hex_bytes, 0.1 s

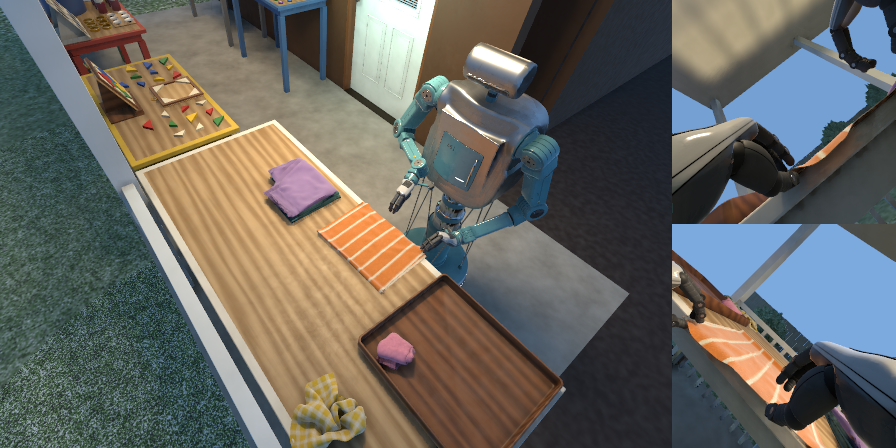R 302 1123 1017, -36 82 -44, -52 -57 -64, 30, tips 15 25 124, 21 69 125, 4 69 125. L 410 1161 835, -81 40 -43, 35 92 20, 7, tips 16 -35 124, 21 -59 125, 4 -55 126. Base. Camera 1970, 3 77 64, 100 -4 0

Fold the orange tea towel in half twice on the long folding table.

800800800800800800B04800800800800800800800800800800800800800800800FFF8017E480080081680180081A801800800800
